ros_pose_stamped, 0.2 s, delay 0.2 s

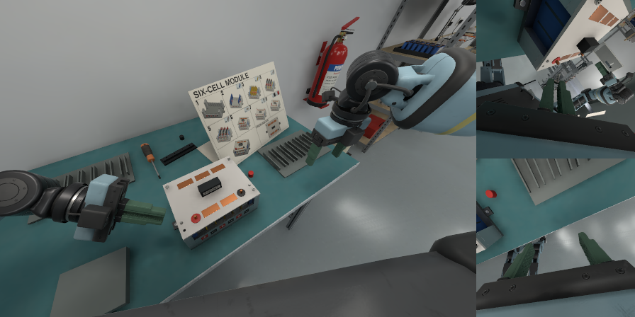R 450 -291 160, 0 0 -100, 21 -98 0, 80. L 350 134 149, -11 -88 -47, 57 -44 69, 8. Base. Head -9 47. Camera 186 -12 477, 67 -10 -73, -15 -99 0
right_pose: {position: {x: 0.4496, y: -0.2911, z: 0.1603}, orientation: {x: 0.995, y: 0.105, z: -0.001, w: 0.001}}
right_gripper: {position: 0.0800}
left_pose: {position: {x: 0.3496, y: 0.1338, z: 0.1485}, orientation: {x: 0.825, y: 0.231, z: -0.201, w: 0.476}}
left_gripper: {position: 0.0079}
base: {forward: 0.0000, left: 0.0000, turn_left: 0.000}
head: {pan: -0.151, tilt: 0.821}

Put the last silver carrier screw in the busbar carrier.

right_pose: {position: {x: 0.4496, y: -0.2915, z: 0.1600}, orientation: {x: 0.995, y: 0.105, z: -0.001, w: 0.001}}
left_pose: {position: {x: 0.3386, y: 0.1026, z: 0.1475}, orientation: {x: 0.618, y: 0.475, z: -0.436, w: 0.449}}
left_gripper: {position: 0.0000}
base: {forward: 0.0001, left: 0.0002, turn_left: 0.000}
